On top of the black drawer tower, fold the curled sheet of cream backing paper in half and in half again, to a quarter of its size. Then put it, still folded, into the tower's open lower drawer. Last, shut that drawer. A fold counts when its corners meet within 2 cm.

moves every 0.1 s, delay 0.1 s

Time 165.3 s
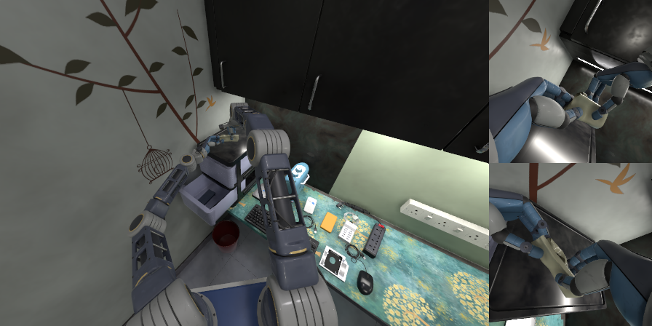C541 R481619443500600499465501594003t516531603i517546605m504548605r490543603e514565342 L468621438596501527525529408000t514462602i517450606m503453605r489457602e408645325

Rt497499500i501500500
R502499498501500500500t497498501i500502501m500502501r500502500
R500499498t498495501i500507501m500506501r500507500
Rt499492500i500511500m500510500r500511500
R500499499t499495500i500507500m500506500r500507499
R502499499t500492500i500509500m500509500r500508499
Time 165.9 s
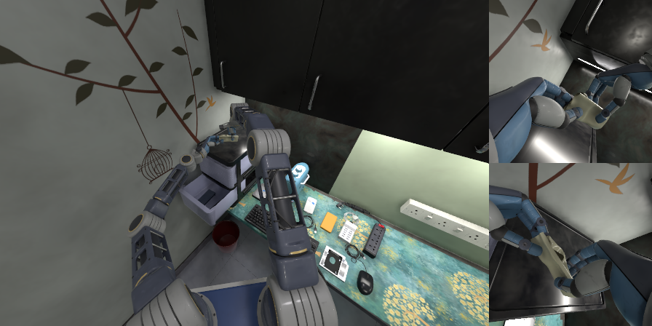C541 R481619443500600500465500594015t513525604i517552605m504553605r490549602e515565341 L468621438596501527525529408000t514462602i517450606m503453604r489457602e408645325

Rt500495500i500505500m500505500r500509500
R501499499t500492500i500508500m500508500r500511501 L501498499503500501500
R501498500t500496500i500504500m500504500 L501499499505500502500
R502499500t500492500i500508500m500507500r500509500 L501500499506500502500
R502499499t500495500i500504500m500504500r500505500 L500499499507500502500
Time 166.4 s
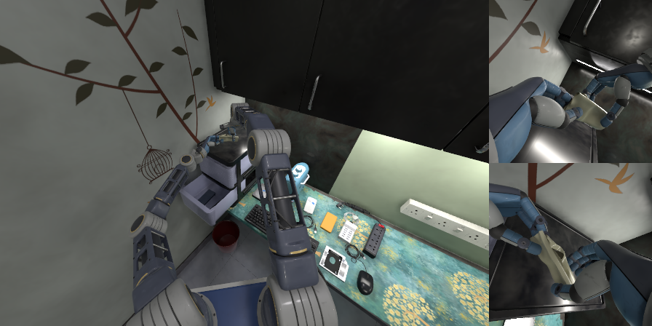C541 R481619444500600500465500594035t513516604i518563605m504564605r490563603e515565342 L468621438596502527525533409000t514462602i517450606m503453604r489457602e409646325

R502499499t500492500i500508500m500508500r500508500 L500499499507500503500
Rt500495500i500504500m500504500r500504500 L501499499507500502500
R502499500t500492500i500507500m500507500r500507500 L501499498507500502500e506504502
Ri500505500 L501499498506500502500
hold
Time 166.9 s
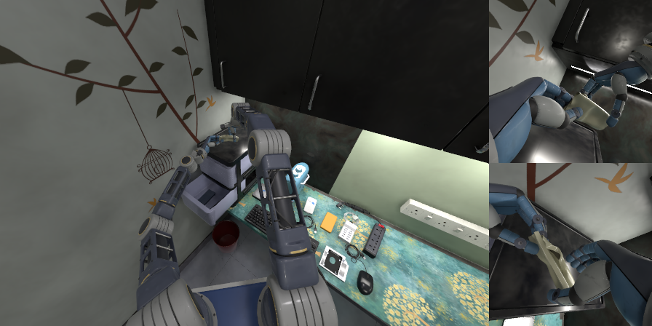C541 R482619444500600500465500594053t512506604i518572605m503572605r489573603e515565342 L468621438596502527523545414000t514462602i517450606m503453604r489457602e413651326

L501499499501500501500
hold
hold
R502501498497501501500t500502500r500499500 L501499497501500500500
R504503497494501503500t500507500i500498500m500498500r500496500 L501499496503500500500
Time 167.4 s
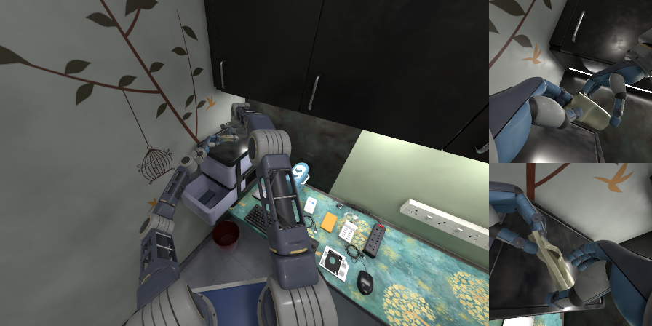C541 R482619444500600500465500594061t512503604i518576605m503576605r489576603e515565342 L468621438596503527522548415000t514462602i517450606m503453604r489457602e414651326

R504504497493501503500t500504500i500496500m500496500 L501499496503500501500e500502499
R504503497493501503500t500505500i500497500m500498500r500496500 L502499496503500501500e498499499
R503504497493501503500t500502500i500496500m500496500 L502499495503500501500
R504503497493502503500t500504500i500499500m500499500r500496500 L502499495503500501500
R504504497493502503500t501510500i500495500m500497500 L502499496503500501500
